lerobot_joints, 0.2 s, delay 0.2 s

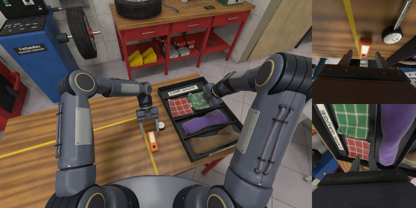R joints -3 41 -25 90 33 45 28, 548 -240 125, 20 40 -89, -89 -31 -34, 25. L joints 0 67 21 78 -18 77 47, 410 30 59, -60 -15 -79, 25 -97 0, 70. Torso joints 569. Base. Head 0 52. Camera 49 -1 755, 61 0 -79, 0 -100 0
{"right_j1.pos": -2.6, "right_j2.pos": 41.0, "right_j3.pos": -24.7, "right_j4.pos": 90.2, "right_j5.pos": 32.9, "right_j6.pos": 45.4, "right_j7.pos": 28.0, "right_grip.pos": 22, "left_j1.pos": 0.3, "left_j2.pos": 67.2, "left_j3.pos": 21.0, "left_j4.pos": 78.2, "left_j5.pos": -18.2, "left_j6.pos": 76.6, "left_j7.pos": 46.6, "left_grip.pos": 64, "t1.pos": 568.8, "forward.pos": 0.0, "left.pos": 0.0, "turn_left.pos": 0.0, "pan.pos": 0.1, "tilt.pos": 52.1}

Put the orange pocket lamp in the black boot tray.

{"right_j1.pos": -2.4, "right_j2.pos": 41.2, "right_j3.pos": -24.6, "right_j4.pos": 90.2, "right_j5.pos": 33.0, "right_j6.pos": 45.2, "right_j7.pos": 27.8, "right_grip.pos": 22, "left_j1.pos": 0.6, "left_j2.pos": 68.2, "left_j3.pos": 21.2, "left_j4.pos": 79.1, "left_j5.pos": -18.9, "left_j6.pos": 74.9, "left_j7.pos": 47.1, "left_grip.pos": 64, "t1.pos": 570.5, "forward.pos": -0.1, "left.pos": -0.2, "turn_left.pos": 0.0, "pan.pos": 0.1, "tilt.pos": 52.1}
